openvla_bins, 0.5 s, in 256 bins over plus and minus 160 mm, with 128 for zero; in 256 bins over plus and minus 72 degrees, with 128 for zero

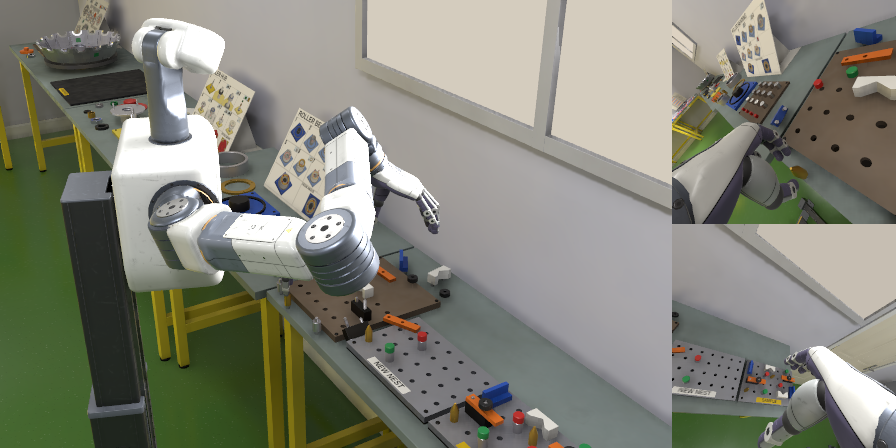R 119 2 1503, 1 90 45, 99 -8 14, 96, tips 15 -12 123, 21 106 124, 4 106 125, -13 107 122, -28 104 102. L -128 161 2091, 1 88 47, 1 47 -88, 35, tips 15 -22 124, 23 -72 125, 7 -72 125, -10 -40 66, -21 -39 59. Base. Camera 1126, -1 -90 -44

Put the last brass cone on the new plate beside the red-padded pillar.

128 128 128 128 128 128 255 128 128 128 128 128 128 128 128 128 128 128 128 128 128 128 129 147 138 128 128 128 62 128 123 128 128 131 128 128 131 128 128 128 128 128 128 128 128 128 128
